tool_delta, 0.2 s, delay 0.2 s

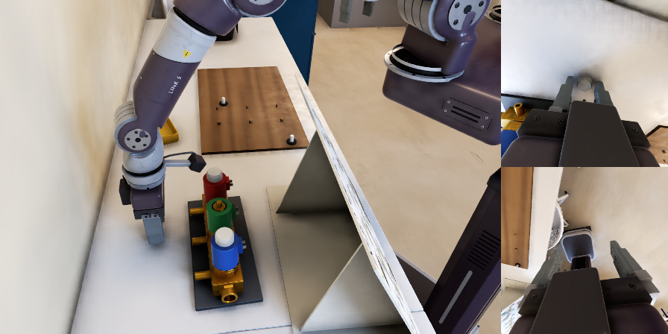R 311 355 1150, 0 100 0, 77 0 64, 94. L -167 550 502, 0 100 1, -18 0 98, 42. Base. Camera 571, 1 63 78, 100 -2 0

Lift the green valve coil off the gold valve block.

R500500500500500500500 L477491422500500500514
